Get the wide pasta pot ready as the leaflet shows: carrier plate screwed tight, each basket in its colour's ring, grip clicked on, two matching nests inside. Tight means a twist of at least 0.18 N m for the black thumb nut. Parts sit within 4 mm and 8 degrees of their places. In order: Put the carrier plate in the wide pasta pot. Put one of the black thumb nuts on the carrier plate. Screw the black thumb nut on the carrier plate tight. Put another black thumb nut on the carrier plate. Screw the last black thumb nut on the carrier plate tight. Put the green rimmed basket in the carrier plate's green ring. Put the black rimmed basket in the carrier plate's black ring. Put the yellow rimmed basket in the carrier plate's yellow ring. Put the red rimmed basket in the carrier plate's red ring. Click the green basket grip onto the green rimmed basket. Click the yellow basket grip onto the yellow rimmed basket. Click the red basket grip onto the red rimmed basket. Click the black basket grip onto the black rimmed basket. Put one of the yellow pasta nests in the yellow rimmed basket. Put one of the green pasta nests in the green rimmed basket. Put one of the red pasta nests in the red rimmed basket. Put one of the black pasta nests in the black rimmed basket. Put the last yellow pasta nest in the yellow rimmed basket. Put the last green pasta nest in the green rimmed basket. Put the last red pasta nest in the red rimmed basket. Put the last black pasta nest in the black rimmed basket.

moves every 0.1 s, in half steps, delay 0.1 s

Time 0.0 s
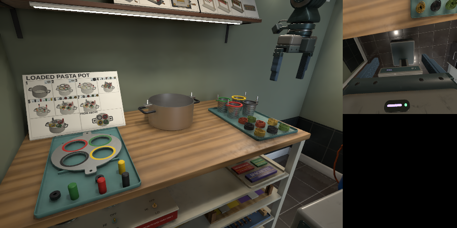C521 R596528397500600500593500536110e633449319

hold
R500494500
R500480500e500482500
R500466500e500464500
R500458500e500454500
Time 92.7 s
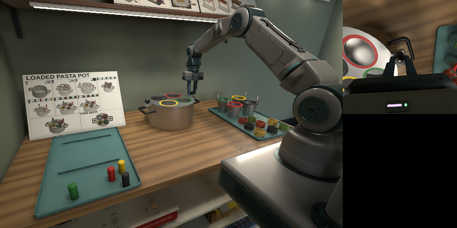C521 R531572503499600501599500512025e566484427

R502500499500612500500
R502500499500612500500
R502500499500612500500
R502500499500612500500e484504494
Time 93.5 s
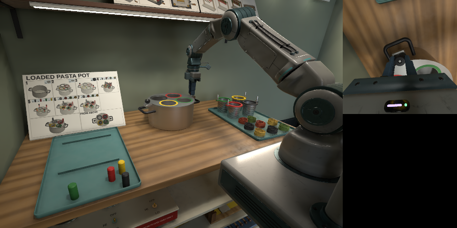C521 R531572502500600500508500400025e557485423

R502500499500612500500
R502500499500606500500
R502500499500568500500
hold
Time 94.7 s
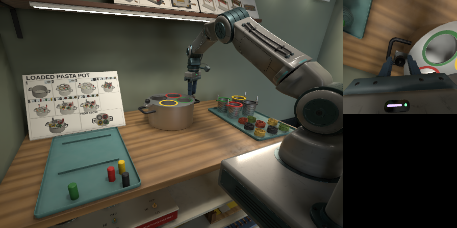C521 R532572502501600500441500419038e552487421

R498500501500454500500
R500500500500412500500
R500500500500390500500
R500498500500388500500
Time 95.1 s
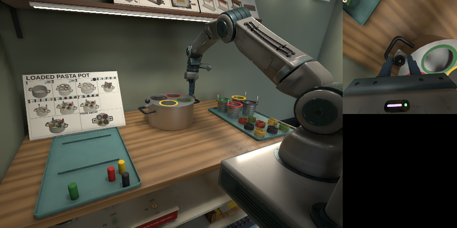C521 R531572502501600500489501401038e555486422

R500500500500388500500
R500500500498386501500
R500500500498386501500
R502500499500386500500
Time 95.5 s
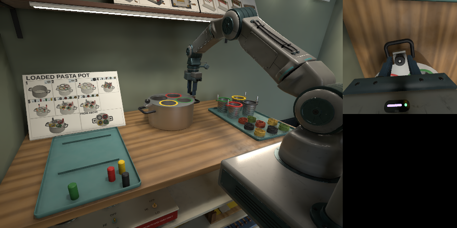C521 R531572503500600500565500424038e560485424

R499500498500388500500
R500498500500388500500
R501500502500386500500
R502500499500386500500
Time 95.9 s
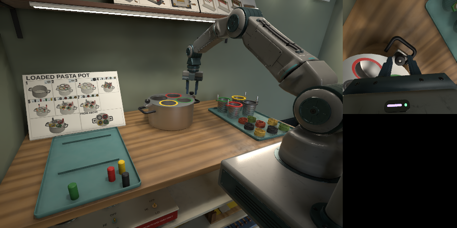C521 R531572503500600501600500495038e565484426

R502500499500388500500
R502500499500388500500
R501500502500386500500
R500500500500386500500
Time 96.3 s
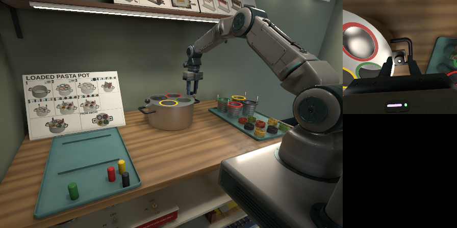C521 R531572503499600500572500569038e570485429

R500500500500388500500
R500500500499388498500
R500500500500386500500
R500500500500386500500
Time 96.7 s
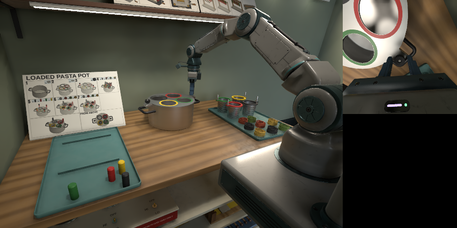C521 R531572503500600500500500600038e575486431

R502500499500388500500
R500500500500388500500
R497500499500386500500
R499500498500386500500
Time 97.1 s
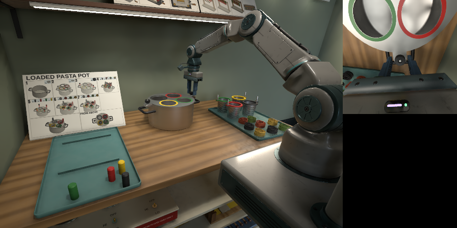C521 R531572502500600500427500568038e579488433

R500500500500386500500
R500500500500394500500
R500500500500432500500
R500500500500474500500
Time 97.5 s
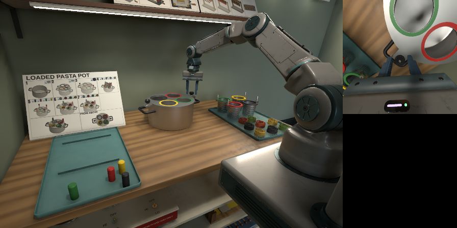C521 R531572502500600500400500506038e583490435

hold
hold
R500500500500500500494
hold
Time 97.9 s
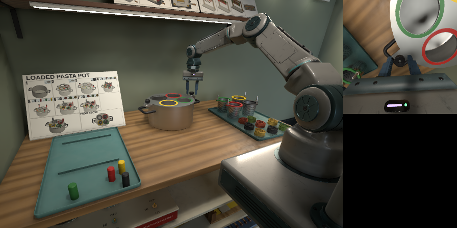C521 R531572502500600500400500504033e583490435

R500500500500500500494
hold
R500500500500502500494
hold
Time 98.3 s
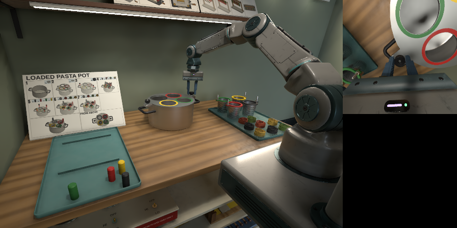C521 R531572502500600500400500504024e583490435

R500500500500500500494
hold
R502500499500508500494
R502500499500546500500
R501500497500586500500
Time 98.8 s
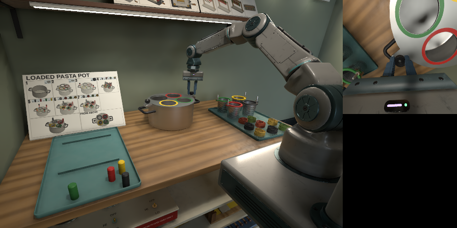C521 R531572502500600500400500510023e582489435

R499500498500608500500e486492494
R502500499500614500500
R502500499500614500500
R502500499500614500500
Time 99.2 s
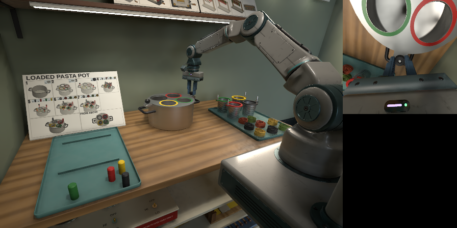C521 R531572502500600500435500576023e579487433

R502500499500614500500
R502500499500614500500
R502500499500612500500
R502500499500612500500
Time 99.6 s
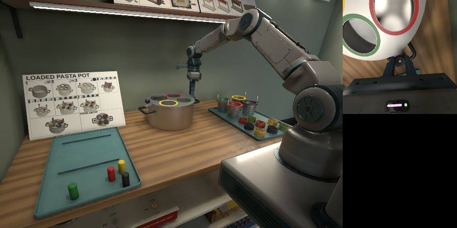C521 R531572503499600500511500599023e574485431

R502500499500614500500
R502500499500614500500
R502500499500614500500
R502500499500614500500
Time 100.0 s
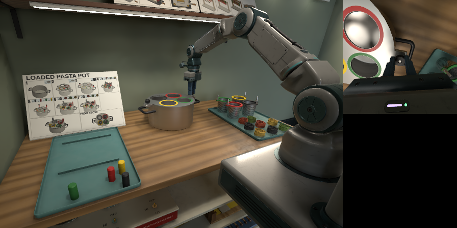C521 R531572503499600500579500561023e569484428

R502500499500614500500
R502500499500612500500
R502500499499612498500
R502500499500614500500
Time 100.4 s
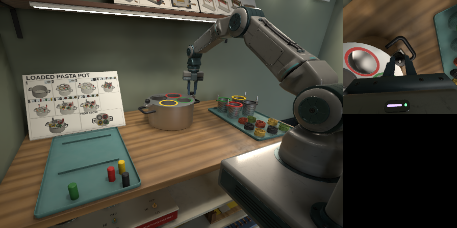C521 R531572503500600501599501484023e564484426

R502500499500614500500
R502500499500614500500
R502500499500614500500
R502500499500614500500
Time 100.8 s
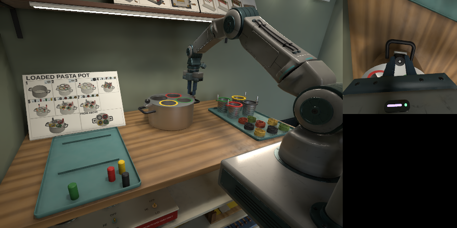C521 R531572503500600501556501417023e559485423

R502500499500612500500
R502500499500612500500
R502500499499614498500
R502500499499606498500
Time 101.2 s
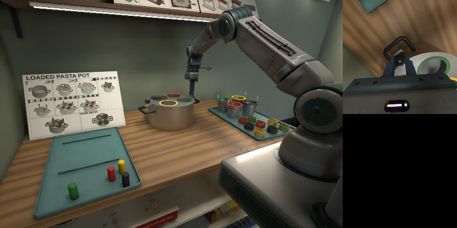C521 R531573502500600500478500402023e554486421

R502500499500568500500
R502500499500526500500
hold
hold
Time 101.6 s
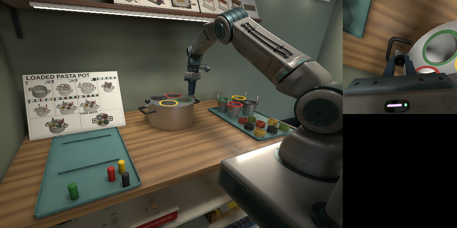C521 R531573502500600500441500419023e552487421

R502500499500500500515
hold
hold
R497500499
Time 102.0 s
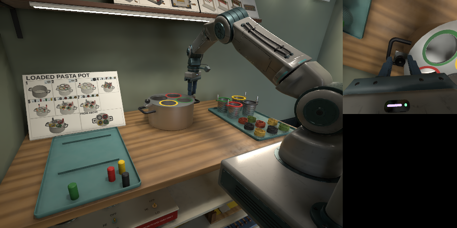C521 R532573502500600500441500420038e552487421

R497500499500474500500
R499500498500432500500
R500498500500400500500
R501498502500388500500
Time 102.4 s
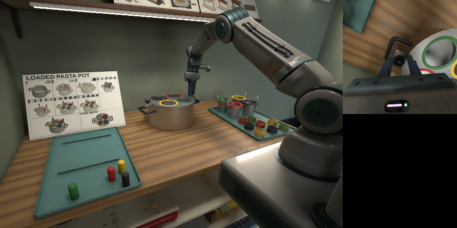C521 R531573502500600500468500405038e554486422

R501500502500386500500
R502502499500386500500
R500500500500386500500
R500498500500388500500
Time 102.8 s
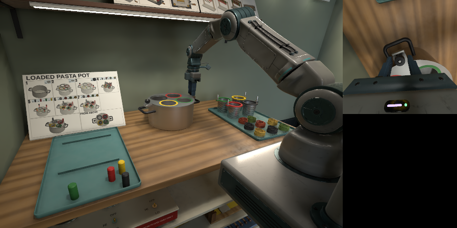C521 R531573502500600501547500412038e559485424

R500498500500388500500
R500500500500388500500
R500500500500386500500
R500500500500386500500
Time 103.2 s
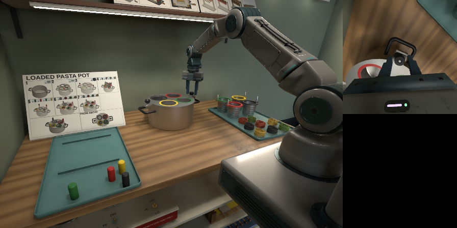C521 R531573503500600501596500474038e564484426

R502500499500388500500
R502500499500388500500
R501500502500388500500
R500500500500388500500
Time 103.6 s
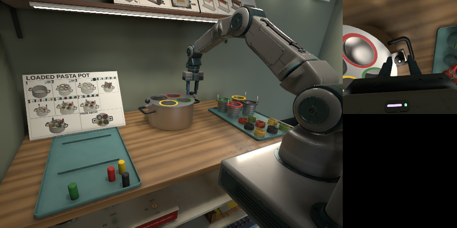C521 R531572502499600500585500552038e569484428

R500500500499386498500e529508515
R500500500499386498500
R501500502500388500500
R500500500500388500500
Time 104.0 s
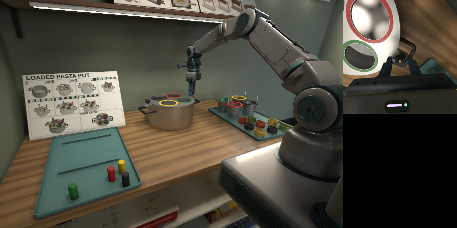C521 R531572503500600500521500598038e575486431

R501500497500386500500
R499500498500386500500
R500500500500388500500
R498500501500388500500
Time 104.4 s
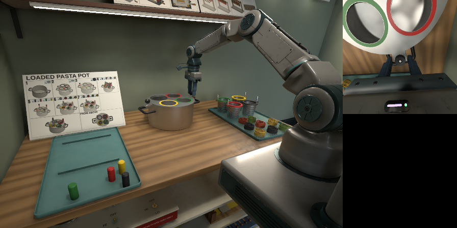C521 R531572502500600500443500582038e579487433

R500500500500388500500
R500500500498386501500
R500500500500410500500
R500500500500454500500
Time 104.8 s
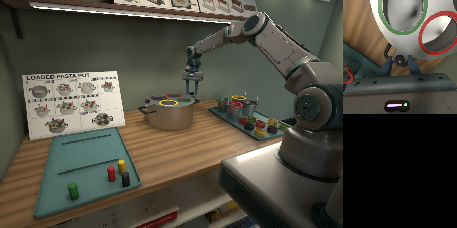C521 R531572502500600499401500516038e583490435

hold
R500500500
hold
R500500500500500500494
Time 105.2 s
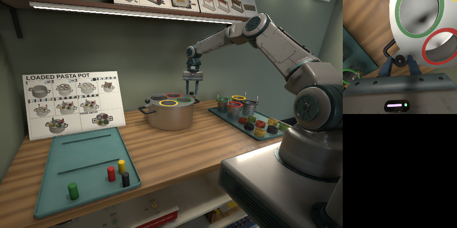C521 R531573502501600499400501505038e583490435

hold
R500500500500500500494
R500500500
R500500500500500500494
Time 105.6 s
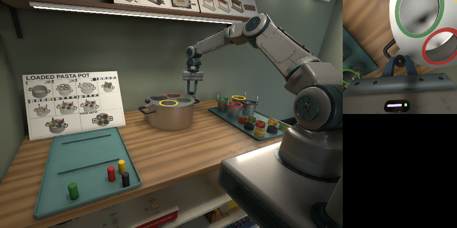C521 R531573502501600499400501505026e583490435

hold
hold
hold
R500500500500526500494
R500500500500568500500
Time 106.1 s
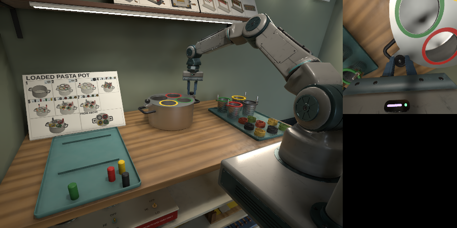C521 R531573502501600499400501506025e583490435

R499500498500600500500
R499500498500612500500
R499500498500612500500
R499500498500612500500
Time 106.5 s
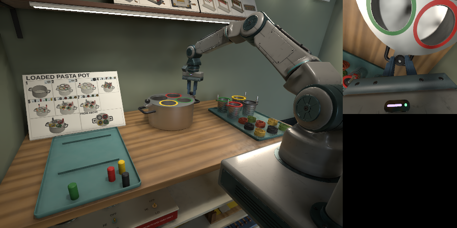C521 R531573503500600499428501570024e579488433

R499500498500614500500
R500500500500614500500
R500500500500612500500
R499500498500612500500
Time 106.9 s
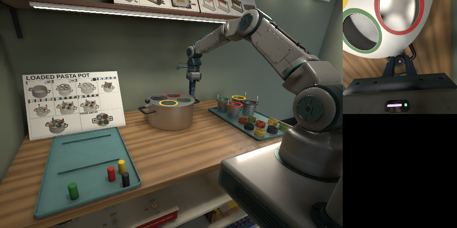C521 R531573503499600500501500600024e574486431

R499500498500614500500
R500500500499614498500
R500500500499612498500
R500500500500612500500
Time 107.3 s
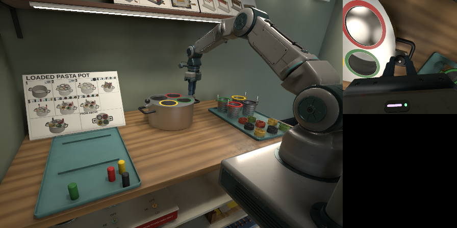C521 R531573503500600500573501568024e569485428

R500500500502614499500e482496491
R500500500500614500500
R502500499500612500500
R502500499500612500500
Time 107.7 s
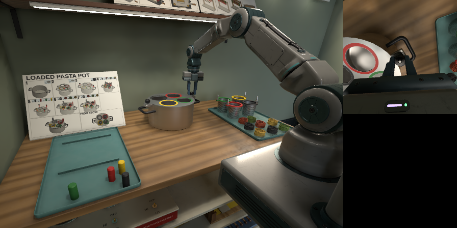C521 R531573502500600500600500494024e565484426

R502500499500614500500
R502500499500614500500
R502500499500612500500
R502500499500612500500
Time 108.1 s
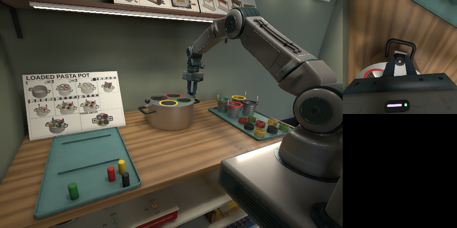C521 R531573502500600500564501423024e560485424

R502500499499614498500
R502500499499614498500
R502500499499612498500
R502500499500612500500
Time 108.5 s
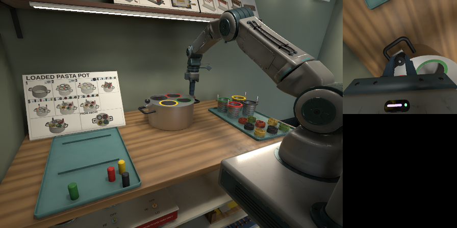C521 R531573502500600500488500401024e555486422

R502500499500590500500
R502500499500546500500
hold
hold
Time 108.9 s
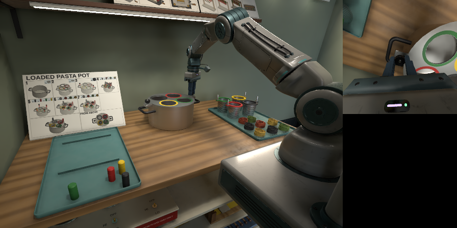C521 R531573502500600500442500419024e552487421

R502500499499500498515
R502500499499500498514
hold
hold
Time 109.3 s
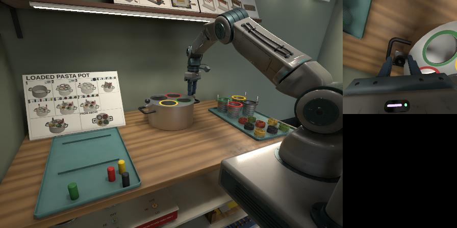C521 R532573502501600500441500419038e552487421

R498500501501492502500
R500500500501454502500
R500498500500414500500
R500498500500392500500
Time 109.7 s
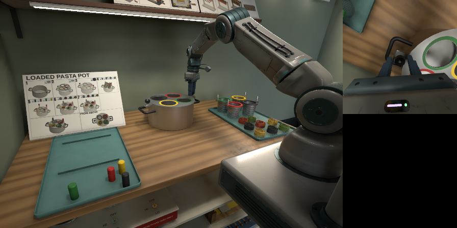C521 R531573502501600500469500405038e554486422

R499498498500386500500
R502500499500386500500
R500500500500386500500
R500500500500388500500
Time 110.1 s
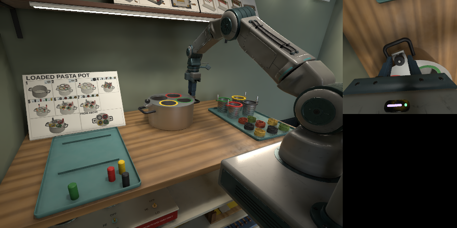C521 R531573502500600501548500412038e559485424

R500500500500388500500
R500500500500388500500
R501500502500386500500
R500500500500386500500
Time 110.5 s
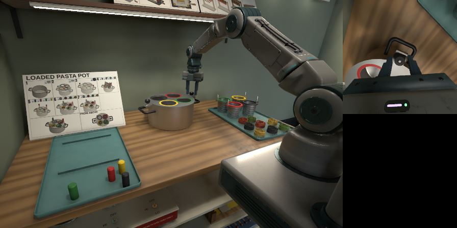C521 R531573503500600501597500474038e564484426

R502500499500388500500
R502500499500388500500
R501500502500388500500
R500500500499386498500
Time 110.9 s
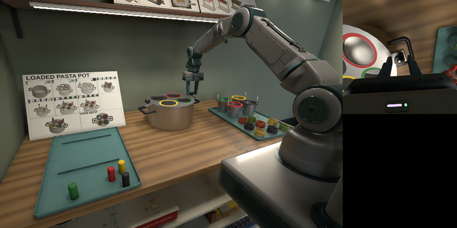C521 R531573503499600501585500552038e569484428

R500500500499386498500
R500498500500388500500
R500500500500388500500
R499500498500386500500
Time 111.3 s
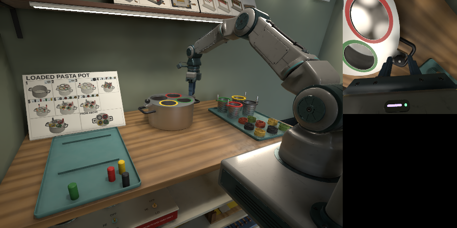C521 R531573503500600500520500598038e574485430

R500502500500386500500
R500500500498388501500
R500500500500388500500
R500500500500388500500
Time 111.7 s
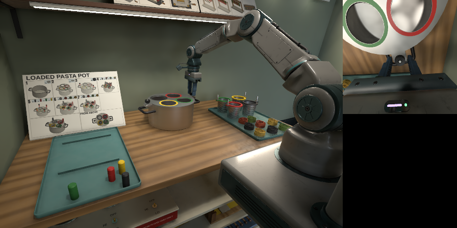C521 R531573503500600499443500582038e578487433

R499500498500386500500
R500500500500386500500
R500500500500394500500e524514513
R500500500500432500500
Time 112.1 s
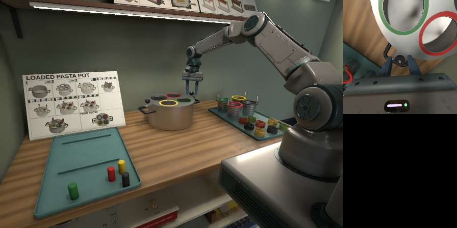C521 R531573502500600499401501516038e582490435

hold
R500500500500496500500
hold
hold
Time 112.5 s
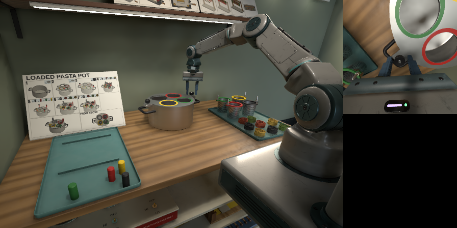C521 R531573502501600499400501504038e583490436

R500500500500500500494
hold
R500498500500500500494
hold
R500500500500502500494
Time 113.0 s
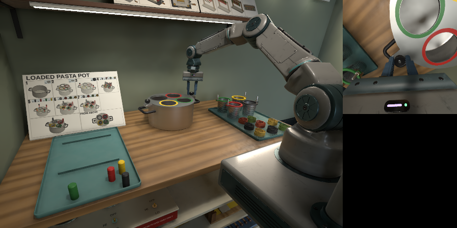C521 R531573502501600499400501504028e583490436

hold
R500500500500500500494
hold
R500500500500506500494
R500500500500546500500
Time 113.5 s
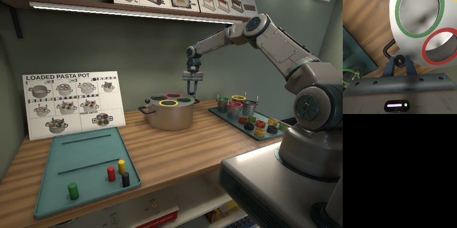C521 R531573502500600499400500505025e583490436

R499500498500588500500
R499500498500610500500
R499500498500614500500
R499500498500616500500
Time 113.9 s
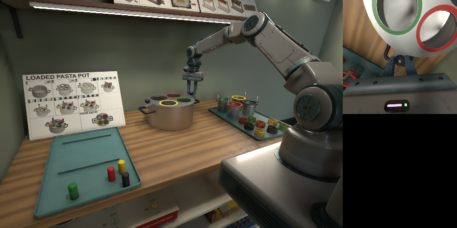C521 R531573502500600499421500562025e580488434

R500500500500616500500
R500500500500616500500
R500500500500616500500
R500500500500616500500
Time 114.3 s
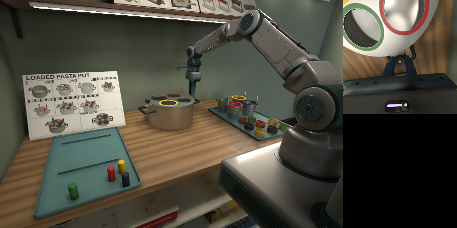C521 R531573503499600500493500600025e575486431

R500500500500614500500
R500500500499614498500
R500500500499616498500
R500500500500616500500
